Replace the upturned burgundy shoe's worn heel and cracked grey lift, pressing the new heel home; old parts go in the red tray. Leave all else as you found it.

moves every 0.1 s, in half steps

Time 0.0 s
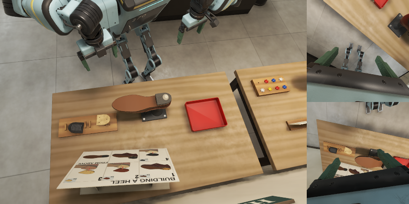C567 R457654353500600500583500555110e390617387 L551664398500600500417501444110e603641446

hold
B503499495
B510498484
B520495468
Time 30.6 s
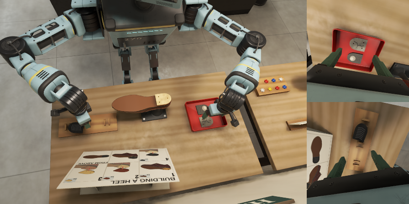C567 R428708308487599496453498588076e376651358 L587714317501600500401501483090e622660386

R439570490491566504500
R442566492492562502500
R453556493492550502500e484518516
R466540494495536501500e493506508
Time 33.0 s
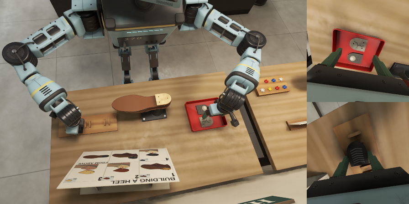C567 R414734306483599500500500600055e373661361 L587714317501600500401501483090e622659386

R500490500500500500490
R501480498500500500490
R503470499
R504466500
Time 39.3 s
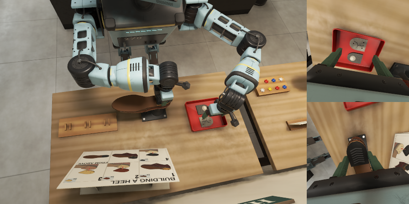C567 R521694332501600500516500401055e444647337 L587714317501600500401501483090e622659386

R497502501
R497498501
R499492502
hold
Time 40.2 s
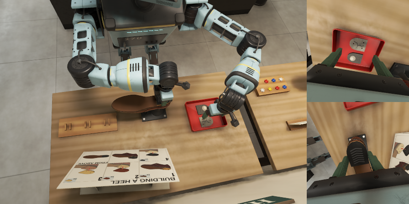C567 R521694332501600500516500401063e444647337 L587714317501600500401501483090e622659386

R498502499500500500500
hold
R500498500
R502480501
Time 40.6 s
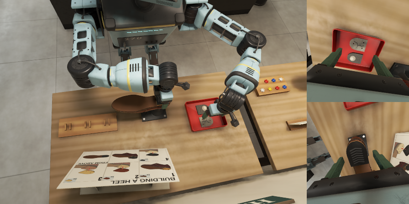C567 R521695332501600500516500401085e444647337 L587714317501600500401501483090e622659386

R499458502
R493432500
R481416496
R463420492
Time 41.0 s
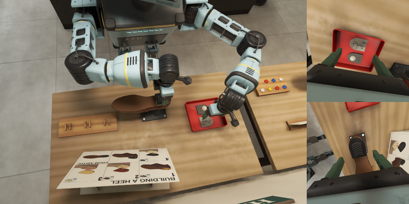C567 R519681332501600500516500401085e443641338 L587714317501600500401501483090e622659386

R449438491e460456509
R451460492e456456511
R464476495
R481490496
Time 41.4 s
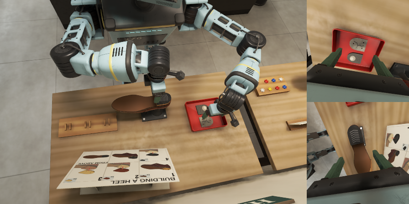C567 R510672330501600500516500401085e434633340 L587714317501600500401501483090e622659386

hold
R500500500
hold
hold
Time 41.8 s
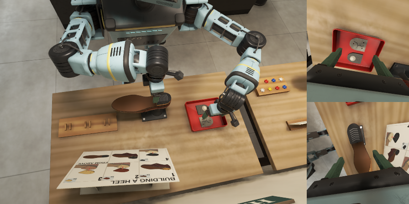C567 R509671330501600500516500401085e434633340 L587714317501600500401501483090e622659386

hold
hold
hold
hold
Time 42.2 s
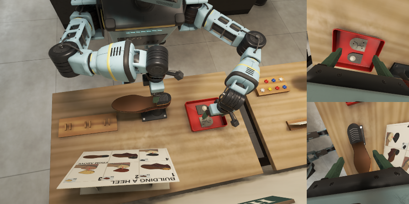C567 R509671330501600500516500401085e434633340 L587714317501600500401501483090e622659386

hold
hold
hold
hold
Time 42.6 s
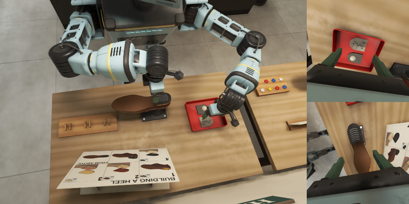C567 R509671330501600500516500401085e434633340 L587714317501600500401501483090e622659386

done
